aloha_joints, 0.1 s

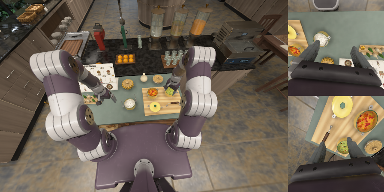R joints 13 31 25 96 0 28 35, 441 -274 251, -1 0 -100, 74 67 0, 64. L joints 11 19 27 111 12 24 -34, 388 232 279, 1 -8 -100, 20 98 -8, 94. Torso joints 930. Base. Camera 10 -7 940, 51 -5 -86, -10 -100 0
[0.190, 0.334, 0.472, 1.934, 0.217, 0.411, -0.593, 1.00, 0.222, 0.542, 0.445, 1.670, 0.003, 0.494, 0.615, 0.68, 0.930, 0.000, 0.000, 0.000]

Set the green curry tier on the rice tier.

[0.251, 0.378, 0.456, 1.867, 0.221, 0.455, -0.689, 1.00, 0.243, 0.611, 0.434, 1.598, 0.007, 0.499, 0.747, 0.62, 0.930, 0.000, 0.000, 0.000]
